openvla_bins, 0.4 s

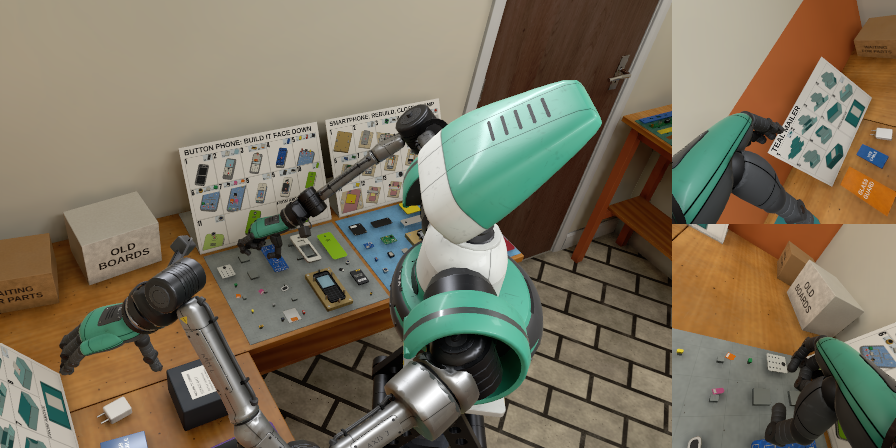R -209 90 1735, -25 79 56, -96 -15 -21, 26, tips 16 18 107, 16 76 107, 6 44 75, -10 40 66, -21 39 60. L -326 201 960, -10 76 64, 99 13 0, 96, tips 15 12 123, 21 -106 124, 4 -106 125, -13 -107 122, -28 -104 102. Base. Camera 2098, 11 -76 -64

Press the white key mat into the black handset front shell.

111 136 130 128 118 111 70 128 128 128 128 128 128 128 128 128 128 128 128 128 128 128 128 128 128 128 128 128 255 128 128 128 128 128 128 128 128 128 128 128 128 128 128 128 128 128 128
